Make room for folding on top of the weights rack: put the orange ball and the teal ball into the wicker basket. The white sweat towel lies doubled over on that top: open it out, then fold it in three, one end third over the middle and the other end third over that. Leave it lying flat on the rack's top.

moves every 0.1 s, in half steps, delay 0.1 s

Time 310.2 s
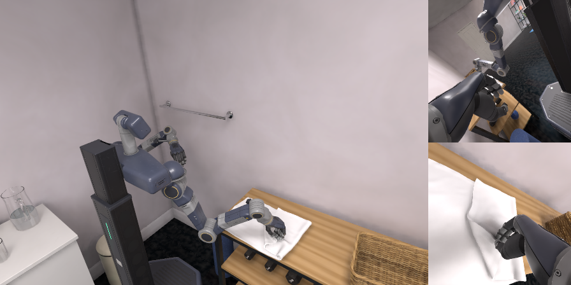C525 R554740490494600497590507543000t517545620i520558625m504557623r487556622l473557610e477732497 L432695597512594469467534588026t515474624i521433625m504433626r487433622l472430609e353691638

Rt502518491i500484494m501494498l500498500
Rt502519491i500483494r500498500
Rm500494498l500498500
R497498500t501520490m500494498
R497496500t501521490i498482493m500493498r500499500l500498500
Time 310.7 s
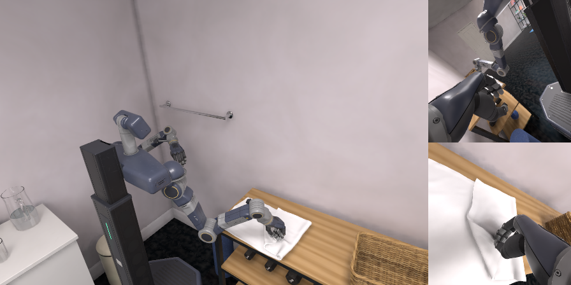C525 R554740491494600496590507543000t517547620i522557626m504553623r487552622l473554610e477732497 L432695597512594469467534588026t515474624i521433625m504433626r487433622l472430609e353691638

R496490498r500499500
R495482496r500498500l500498500
R492476496i500484493m500497498
R489476495
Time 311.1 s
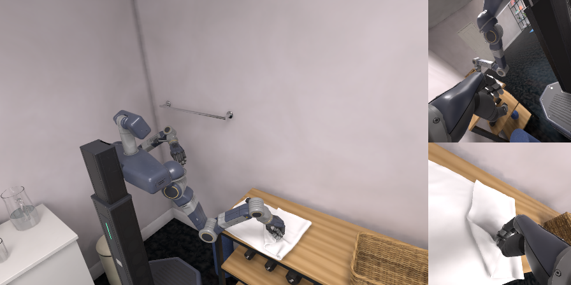C525 R553737490494600496590507543000t516552619i521554625m504551623r487550622l473552610e478731497 L432695597512594469467534588026t515474624i521433625m504433626r487433622l472430609e353691638

R490484497t499490506i500499501m500501503r500496500l500497499
Rt499491506i499497501m500500503
Rt499493505i499496500m500499502
Rt500499502i499492498m500496500l500499500
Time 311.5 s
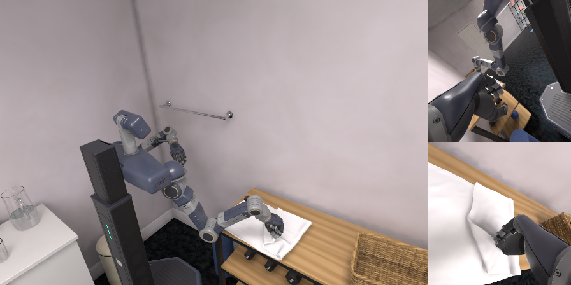C525 R552735490494600496590507543000t515546624i522553626m504550625r487547622l473549609e479731497 L432695597512594469467534588026t515474624i521433625m504433626r487433622l472430609e353691638

Rt500502500i499494498m500499499
Rt501512494i498488495m500496497
Rt503524488i498482492m501493496
Rt501502499i500496499m500499500r500504500l500504500
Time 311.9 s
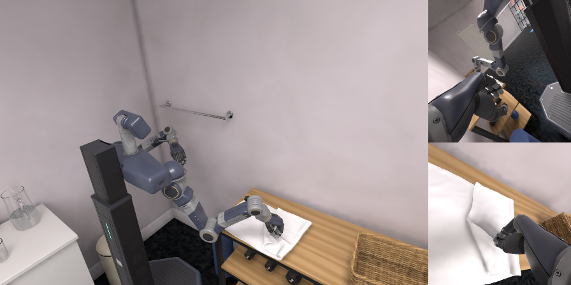C525 R552735490494600496590507543000t514547623i520550625m504549625r487547622l473549609e479731497 L432695597512594469467534588026t515474624i521433625m504433626r487433622l472430609e353691638

Rt502506497i500495498m500499499
Rt502502499i500497499m500500499
Rt501507497i499493497m500498498
Rt503518492i498487495m501495498
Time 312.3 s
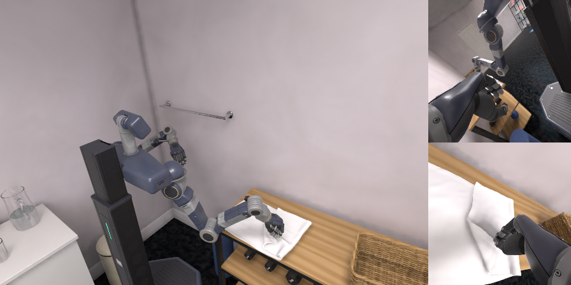C525 R552735490494600496590507543000t514548623i521552626m504550625r487550622l473553609e479731497 L432695597512594469467534588026t515474624i521433625m504433626r487433622l472430609e353691638

Rt503521490i498486493m501494497
Rt503518491i499486494
Rt503514494i500488495m500495498
Rt504519491i499485494m500494497
Rt503518492
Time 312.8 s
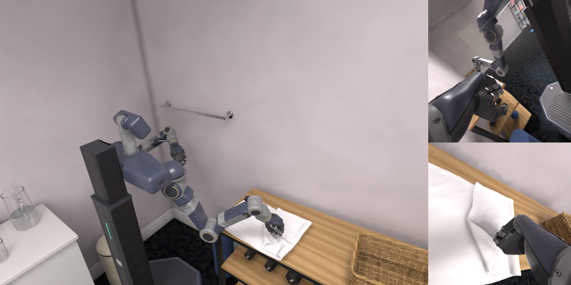C525 R552735490494600496590507543000t514549622i519553626m504550625r487550622l473553609e479731497 L432695597512594469467534588026t515474624i521433625m504433626r487433622l472430609e353691638

Rt503514494i499487495m500495497
Rt503511496i502488496m500496498
Rt503509496i502489496m501497498
Rt502506498i500491497m501498499
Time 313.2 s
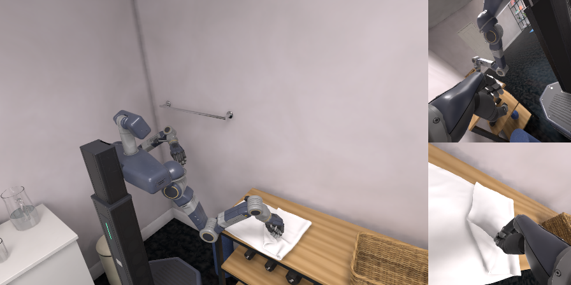C525 R552735490494600496590507543000t514549623i521553626m504550625r487550622l473553609e479731497 L432695597512594469467534588026t515474624i521433625m504433626r487433622l472430609e353691638

Ri499492497
Rt502510496i499490496m500496498
Rt502507497i499491496m500497498
Rt502509496i499491496
Rt502511495i498489496m501496498
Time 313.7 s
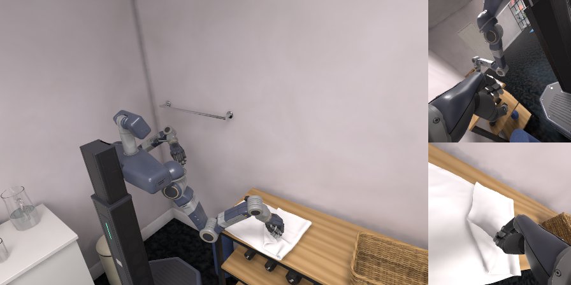C525 R552735490494600496590507543000t514549622i522552626m504550625r487550622l473553609e479731497 L432695597512594469467534588026t515474624i521433625m504433626r487433622l472430609e353691638

Rt503517492i498486494m501494497
Rt503516492i498486494
Rt503513494i499488495m500495497
Rt503515493i499487495
hold
Rt503513494i498488495
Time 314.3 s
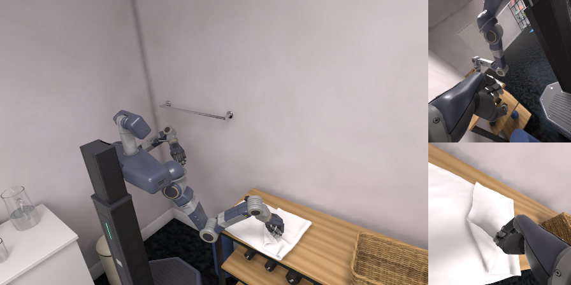C525 R552735490494600496590507543000t514550622i522551626m503550625r487550622l473553609e479731497 L432695597512594469467534588026t515474624i521433625m504433626r487433622l472430609e353691638

Rt503510495i498490496m501496498
hold
Rt503512495m501495498
Rt503515493i498488495
hold
Rt503511496i497490496m501496498
Ri497491496
Rt502510496i498491496
Rt502506497i499492497m500497498
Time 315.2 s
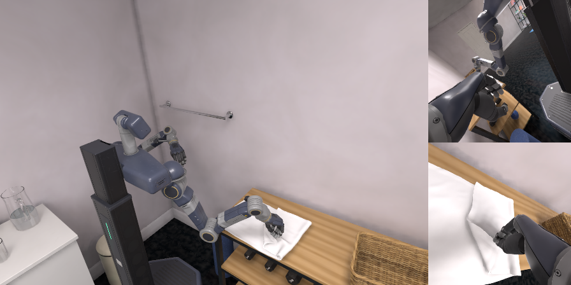C525 R552735490494600496590507543000t513550622i521551625m504550625r487550622l473553609e479731497 L432695597512594469467534588026t515474624i521433625m504433626r487433622l472430609e353691638

Rt502508496m500496498
Rt503510495i498490496
Rt503513494i498489495m501495497
Ri498488495
Rt504515493i499488495m501494497
Rt504518491i499486494m501493497
Rt504516492i498487494m501494497
Rt503513494i497490496
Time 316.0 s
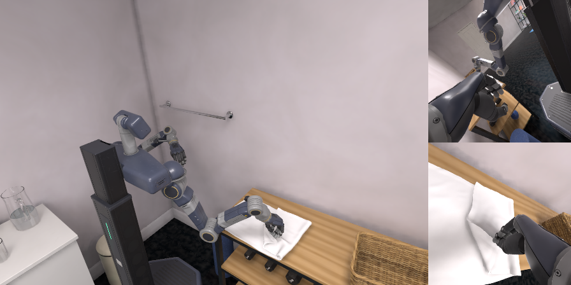C525 R552735490494600496590507543000t514551622i521549625m504551625r487550622l473553609e479731497 L432695597512594469467534588026t515474624i521433625m504433626r487433622l472430609e353691638

Rt503513494
Rt504514493i499489495
Rt503511495i499491496m501494497
Rt503512495i499491496
Rt504514493i499490495m501493497
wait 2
Rt504517492i498488495m500492496
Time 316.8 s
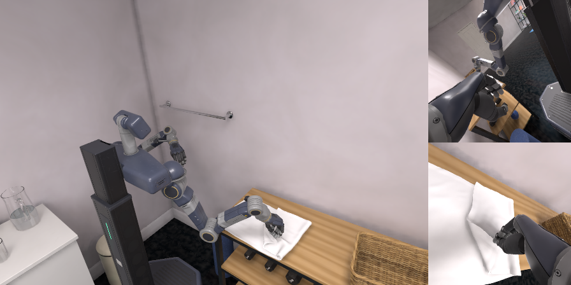C525 R552735490494600496590507543000t514551622i522549625m504551626r487550622l473553609e479731497 L432695597512594469467534588026t515474624i521433625m504433626r487433622l472430609e353691638

Rt504518491
Rt503515493i497490496m501493497
Rt502506497i496495498m501496498
Rt502505498i497495498
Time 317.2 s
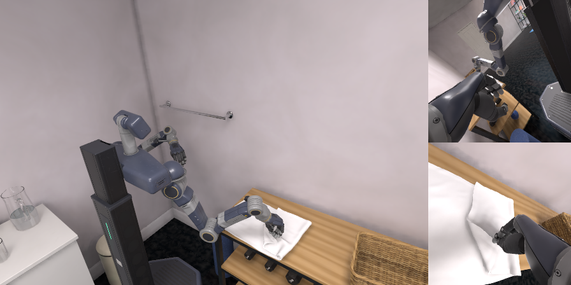C525 R552735490494600496590507543000t514553621i522549625m504551626r487550622l473553609e479731497 L432695597512594469467534588026t515474624i521433625m504433626r487433622l472430609e353691638

hold
Rt503507497i498493497
Rt502506497
hold
Rt503508496i499492496m501495497
Rt504511495i499491496m501494497
Rt504513494i499490496
Rt504516492i498489495m501493496
Rt503511495i498491496m501494497
Rt503509495i498492496
Rt504511495i499491496
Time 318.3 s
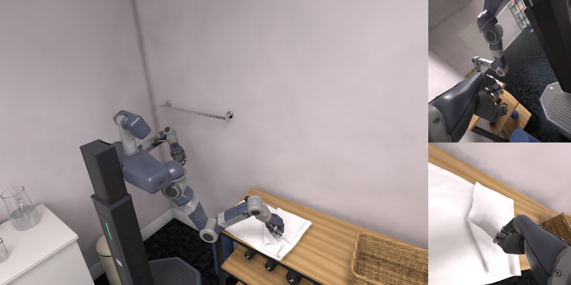C525 R552735490494600496590507543000t514553621i523548625m504551625r487550622l473553609e479731497 L432695597512594469467534588026t515474624i521433625m504433626r487433622l472430609e353691638

Rt504512494i499490496
Rt504515493i498489495m501493497
Rt503512494i498490496m501494497
Rt503509495i498492496
Rt503507497i499493497m501495498
Rt503509495i498492496m501494497
Rt503513493i498490495m501493496
Rt503513494m501493497
Rt504516492i497489495m501492496
Ri497489495
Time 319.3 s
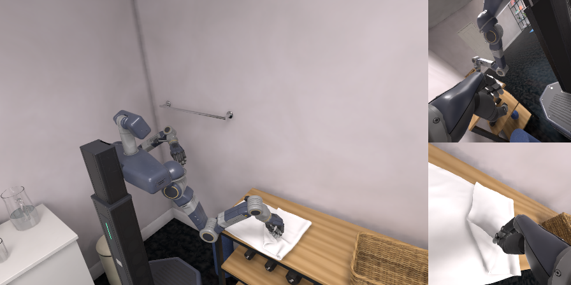C525 R552735490494600496590507543000t514554621i522547624m504551625r487550622l473553609e479731497 L432695597512594469467534588026t515474624i521433625m504433626r487433622l472430609e353691638

Rt503512494i498490496m501493497
Rt504510495i500491496m501494497
Rt503508496i499492496
hold
Rt503512494i498491496m501493497
Rt504514492i498489495m501492496
Rt504514493
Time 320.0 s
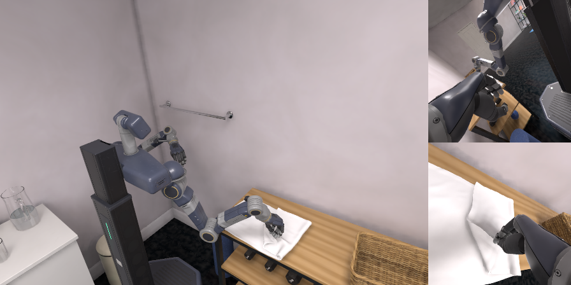C525 R552735490494600496590507543000t514554621i521548624m504551626r487550622l473553609e479731497 L432695597512594469467534588026t515474624i521433625m504433626r487433622l472430609e353691638

Rt504512494i499490495m501493496
Ri501489495
Rt505514493m502492496
Rt505515492i499489495
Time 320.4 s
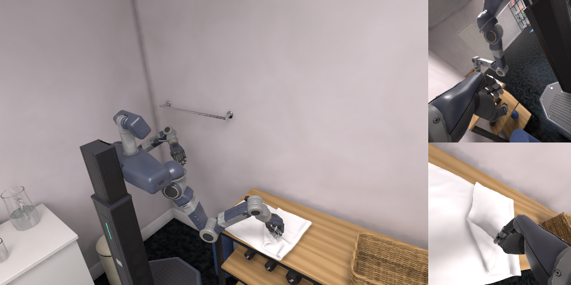C525 R552735490494600496590507543000t513554620i521548624m503551625r487550622l473553609e479731497 L432695597512594469467534588026t515474624i521433625m504433626r487433622l472430609e353691638

hold
hold
Rt505513493
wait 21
R500498497500506500500
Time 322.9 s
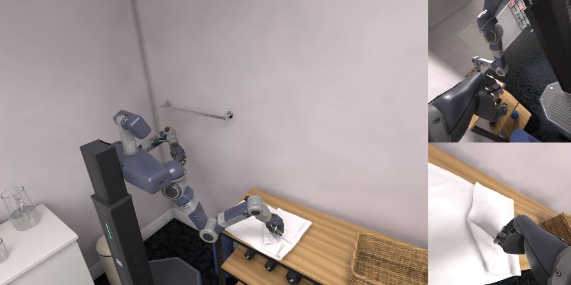C525 R552735490494600496590507543000t513555620i520548624m503552626r487550622l473553609e479731497 L432695597512594469467534588026t515474624i521433625m504433626r487433622l472430609e353691638

R500498497502512499500t504504497i500495497m501497497r500505500l499504501
R502498496500518497500t503484503i501513502m501508500r500511500l498513502
R502498496500522497500t502468505i501522502m500518501r500521501l499521501
R504498495500526497500t502469506i501523502m500518501r500521500l500516500
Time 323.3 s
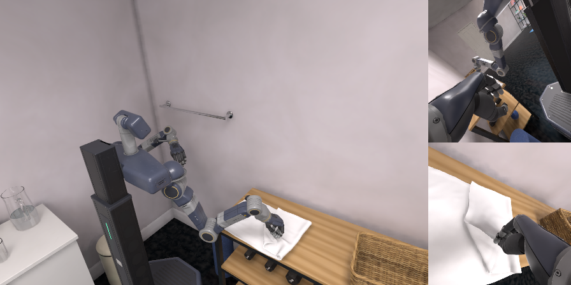C525 R553735489495600498595506531000t513553618i521549622m503556624r487562622l471566611e478732498 L432695597512594469467534588026t515474624i521433625m504433626r487433622l472430609e353691638

R503498493499530496500t502471507i501521503m500515501r500514499l501508499
R503498493499532496500t501483501i500512500m501510499l501506499
R503498493500532497500
R503500493500532497500
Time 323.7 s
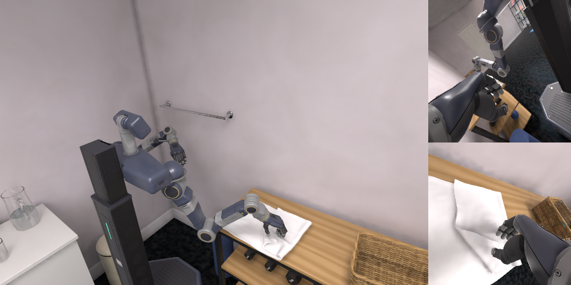C525 R554735488497600499600503508040t515520624i521574625m504575625r487576621l472577610e475733500 L432695597512594469467534588026t515474624i521433625m504433626r487433622l472430609e353691638

R501500494499532496500
R500498497499532496500
R503498498499532496500
R502500496500530497500
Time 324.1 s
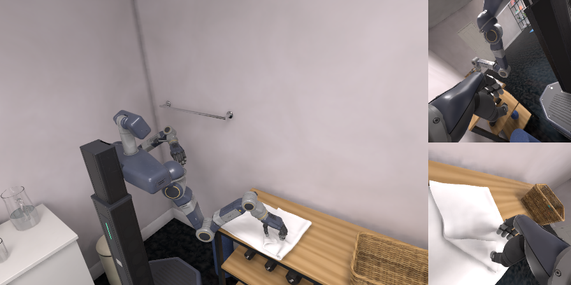C525 R555735487499600499599501487043t514518624i521576625m504576625r487576621l473578609e473734502 L432695597512594469467534588026t515474624i521433625m504433626r487433622l472430609e353691638

R499502496500528497500
R499510496500522497500
R499518498499512498500
R499520498
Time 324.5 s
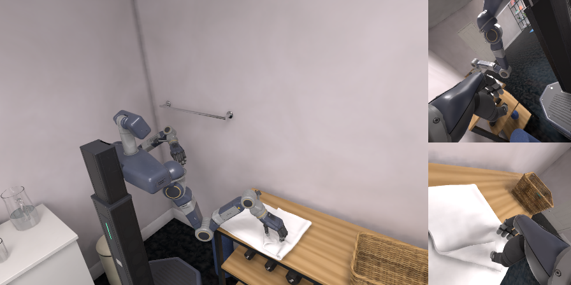C525 R555737487501600499595499468043t514518624i521576625m504576625r487576621l473578609e470735503 L432695597512594469467534588026t515474624i521433625m504433626r487433622l472430609e353691638

R498520501500502500500
R498514501
R500510500
R499508498
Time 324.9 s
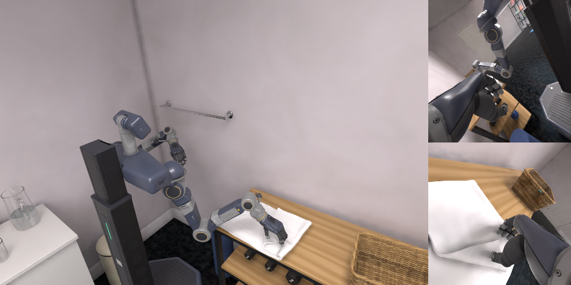C525 R555740487501600499594499467043t514518624i521576625m504576625r487576621l473578609e468736503 L432695597512594469467534588026t515474624i521433625m504433626r487433622l472430609e353691638

R499508498
R500506500
R498502501t500503500i500498500m500497500r500498500l500498500
R496498501t501508499i500496499m500499500r500494500l500495500
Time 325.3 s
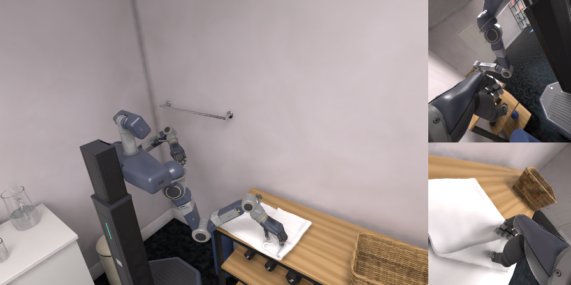C525 R555742487501600499594499467043t514518624i521575625m504576625r487576621l473578609e467736503 L432695597512594469467534588026t515474624i521433625m504433626r487433622l472430609e353691638

R494498499t502517497i500492498m500497499l500495500
R494500499t502525493i500487497m500494498r500496500l500496500
R493500500t502527491i499486497m500492498r500497500l500497500
R494498502t502519493i499489498m500492499r500497500l500496500
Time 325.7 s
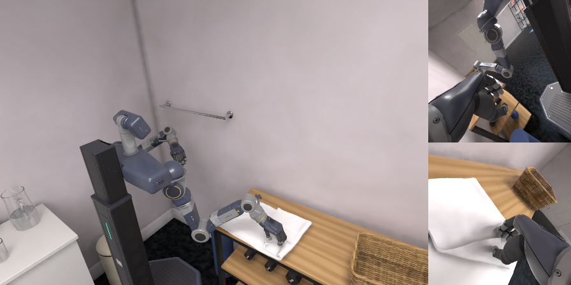C525 R554742487501600499594499467007t517543618i521562622m504569623r487570621l473572609e467737503 L432695597512594469467534588026t515474624i521433625m504433626r487433622l472430609e353691638

R494498502t501510497i500492499m500494500r500495500l500495500
R494498502i500492499m500495500r500495500l500494500
R493500500t501506499i500491498m500495500r500494500l500494500
R493500500t500505499m500495500r500495500l500495500
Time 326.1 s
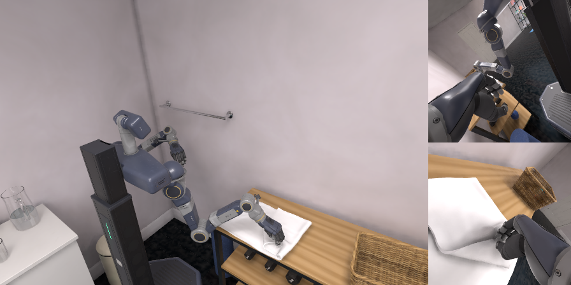C525 R553742487501600499594499467000t517549617i521558623m504562623r487564621l473566610e466737503 L432695597512594469467534588026t515474624i521433625m504433626r487433622l472430609e353691638

R494500502r500495500l500496500
R494498502t500504500i500494499m500497500r500496500l500496500
R494498502t500500501i500496499r500497500
Rt500498502i500497500m500499500r500497500l500497500
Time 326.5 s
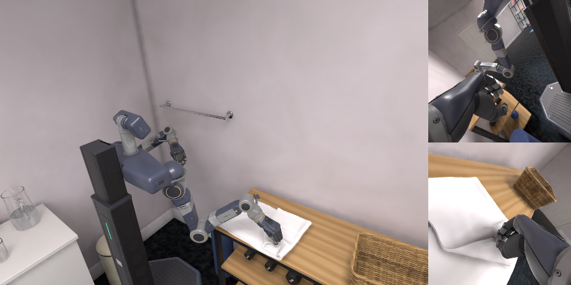C525 R552742488501600499594499467000t516551618i521556623m504558623r487558622l473560610e465737503 L432695597512594469467534588026t515474624i521433625m504433626r487433622l472430609e353691638

Rt500495503i500498500m500500501r500497500l500497500
Rt500496502
Rt500501500i499496499m500498500r500498500l500498500
Rt501505498i499495498m500497499r500498500l500498500
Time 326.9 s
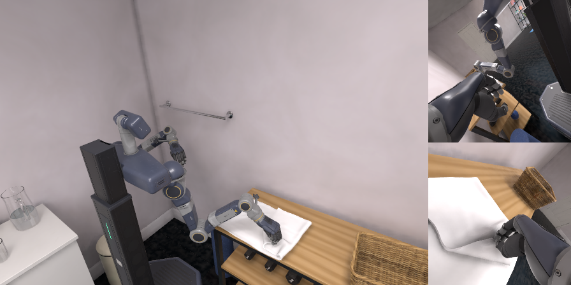C525 R552742488501600499594499467000t516548620i520554624m504557624r487554622l473556610e465737503 L432695597512594469467534588026t515474624i521433625m504433626r487433622l472430609e353691638

Rt502515493i499490496m500495498
Rt503517491i500488495m501495498
Rm501495498
Rt503514493i499487495r500499500l500499500
R499498498
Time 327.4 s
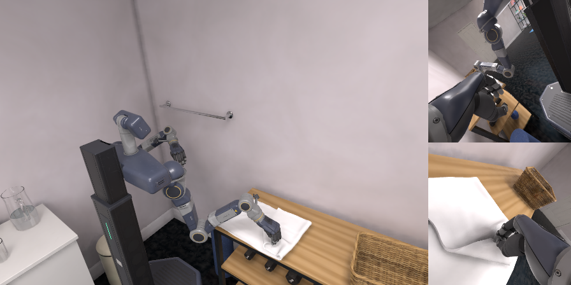C525 R552742488501600499594499467000t515552619i521553624m505553623r487553622l473555610e465737503 L432695597512594469467534588026t515474624i521433625m504433626r487433622l472430609e353691638

R497496500
R497492500t503515492i499487494m500496499r500499500l500499500
R496486501
R493478500r500499500l500499500
R491474501m500496498r500499500l500499500
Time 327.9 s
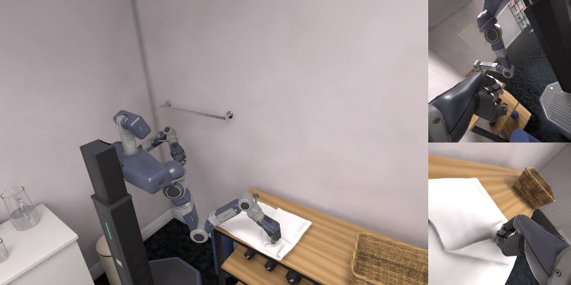C525 R551739488501600499594499467000t515552619i522553624m504553623r487552622l473554610e466737503 L432695597512594469467534588026t515474624i521433625m504433626r487433622l472430609e353691638

R490476503t500492505i499499501m500499502r500495500l500495500
R488480501
R491488501i499498501m500498501
Rt500498502i499495499m500496500
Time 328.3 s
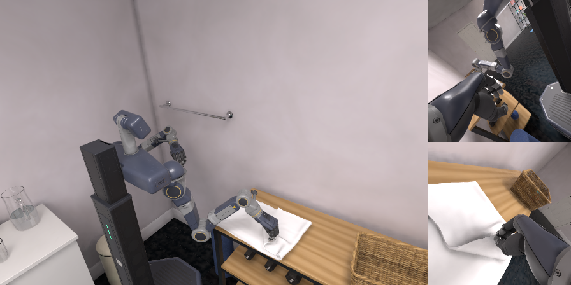C525 R549736489501600499594499467000t515548623i522554626m504552625r487548622l473550610e467736504 L432695598512594469467534588026t515474624i521433625m504433626r487433622l472430609e353691638

Ri499494499m500495500
Rt501500500i499496499m500499500r500504500l500504500
Rt501503498i499494498m500499498
Rt501501499i500495498m500500499
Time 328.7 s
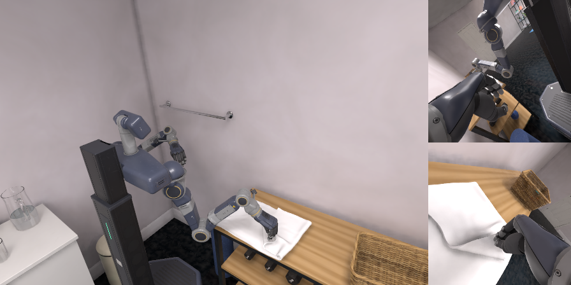C525 R549735489501600499594499467000t515547624i521553626m504550626r487549621l473551609e467736504 L432695597512594469467534588026t515474624i521433625m504433626r487433622l472430609e353691638

Rt502516493i499487495m500495497
Rt503523489i498483493m501493497
Rt503520491i498485494m501494497
Rt502510496i497492497m501496498
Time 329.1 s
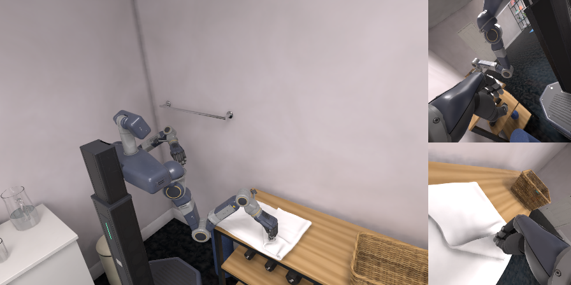C525 R549735489501600499594499467000t515552622i524547624m504550625r487551622l473553610e467736504 L432695597512594469467534588026t515474624i521433625m504433626r487433622l472430609e353691638

Rt501505498i496497498m500497498
Rt502505498
Rt503507497i499494498m500496498
Rt504513494i499491496m501494497
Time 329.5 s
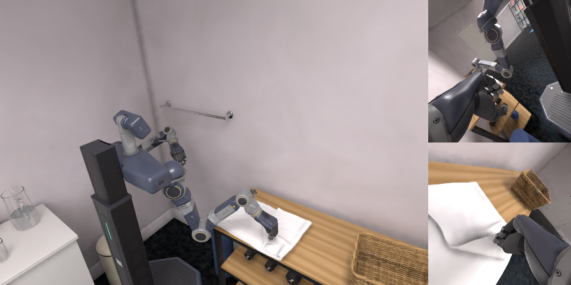C525 R549735489501600499594499467000t513552622i521548625m504551625r487551622l473553610e467736504 L432695597512594469467534588026t515474624i521433625m504433626r487433622l472430609e353691638

Rt504511495i499492496
Rt503507497i499494497m501495498
Rt503512494i498492496m500494497
Rt503514493i498491496m500493497
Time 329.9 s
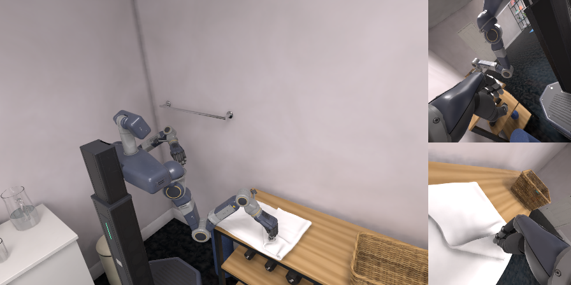C525 R549735489501600499594499467000t514552622i522548624m504551625r487551622l473553610e467736504 L432695597512594469467534588026t515474624i521433625m504433626r487433622l472430609e353691638

Rt504513493
Rt504511494m502494497
Rt504510495i499492496
Rt504513494i498491496
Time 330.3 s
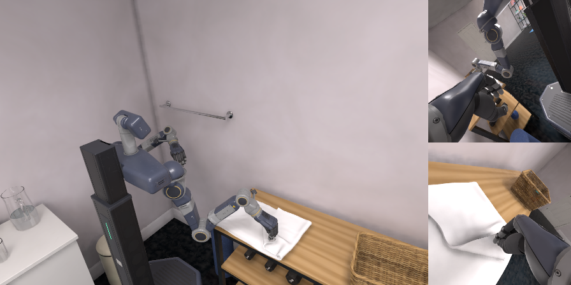C525 R549735489501600499594499467000t514552621i522548624m504551625r487551622l473553610e467736504 L432695597512594469467534588026t515474624i521433625m504433626r487433622l472430609e353691638

Rt504517491i498489495m501492496
Rt504518491
Rt504516492i498490495m500492496
Rt503513493i496491496m500493497
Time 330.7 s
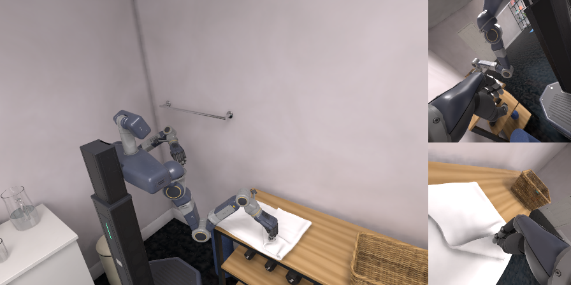C525 R549735489501600499594499467000t514553621i522547624m503551625r487551622l473553610e467736504 L432695597512594469467534588026t515474624i521433625m504433626r487433622l472430609e353691638

Rt503512494i497492496
Rt504511495m501494497
Rt504510495i499492496
Rt504511495
Rt504512494i498491496
Rt504513494m502493497
hold
Rt504512494i499491496
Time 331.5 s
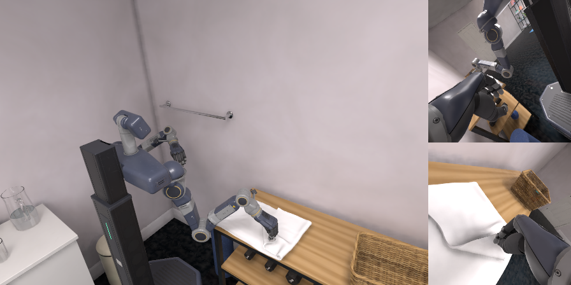C525 R549735489501600499594499467000t513553621i521548625m503551626r487551622l473553610e467736504 L432695597512594469467534588026t515474624i521433625m504433626r487433622l472430609e353691638

Rt504510495i499492497m501493497
hold
Rm501494497
Rt503507496i499493497
hold
Rt504511495i499492496m501494497
Rt505516492i499490495m501492496
Rt505517491i499489495
Rt504515492i499490495
Rt504513494i497491496m501493497
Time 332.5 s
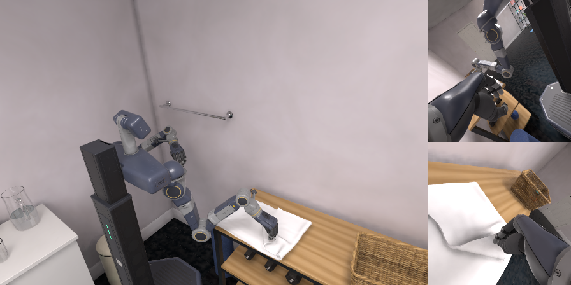C525 R549735489501600499594499467000t514554620i523546624m503551625r487551622l473553610e467736504 L432695597512594469467534588026t515474624i521433625m504433626r487433622l472430609e353691638

Rt503512494i496494497
Ri497493497
Rt504509496i499493497m502494497
Rt503508496
Rt503508496
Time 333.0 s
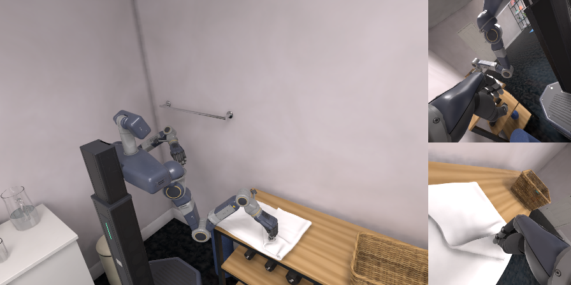C525 R549735489501600499594499467000t514554621i522547624m504551626r487551622l473553610e467736504 L432695597512594469467534588026t515474624i521433625m504433626r487433622l472430609e353691638

Rt503510495
Rt503511494i498492496
hold
Rt503512494i497491496m500493496
Rt503514493i497490496m500492496
Rt504513493
Rt504507497i500493497m502494497
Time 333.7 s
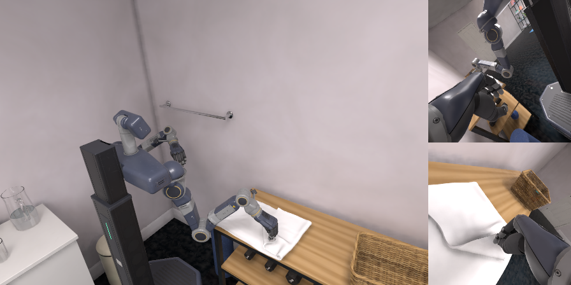C525 R549735489501600499594499467000t513554620i520548625m502551626r487551622l473553610e467736504 L432695597512594469467534588026t515474624i521433625m504433626r487433622l472430609e353691638

Rt504503499i500495498m502496498
Rt504505498i499494497
Rt503508496i498493496m501494497
Rt504510495i499492496
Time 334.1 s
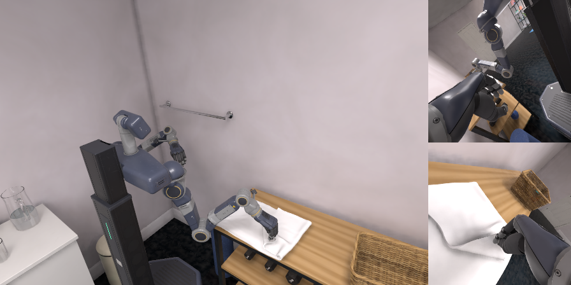C525 R549735489501600499594499467000t513554620i521547624m503551626r487551622l473553610e467736504 L432695597512594469467534588026t515474624i521433625m504433626r487433622l472430609e353691638

Rt504513493i499490495m502492496
Rt505514493i499489495m502492496
Rt504515492
hold
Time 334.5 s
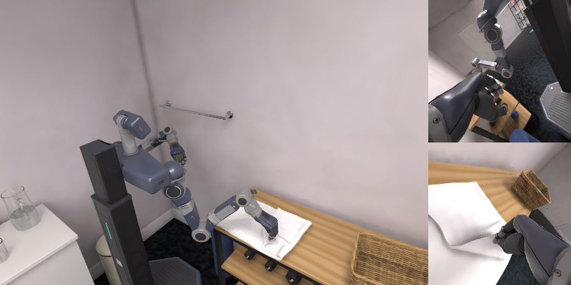C525 R549735489501600499594499467000t516555620i524545623m504551626r487551622l473553610e467736504 L432695597512594469467534588026t515474624i521433625m504433626r487433622l472430609e353691638

Rt502511494i495495497m500493496
hold
Rt502512494i496493497
Rt504514493i498490496m501492496
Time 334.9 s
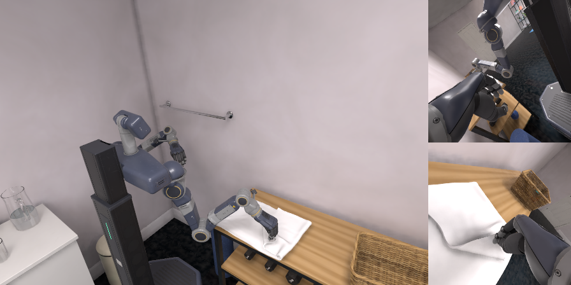C525 R549735489501600499594499467000t513556619i521547624m503551625r487551622l473553610e467736504 L432695597512594469467534588026t515474624i521433625m504433626r487433622l472430609e353691638

Rt504512493
Rt503506497i498493497m502494497
Rt503504498i498495498m502495498
Rt503508496i498493496m502494497
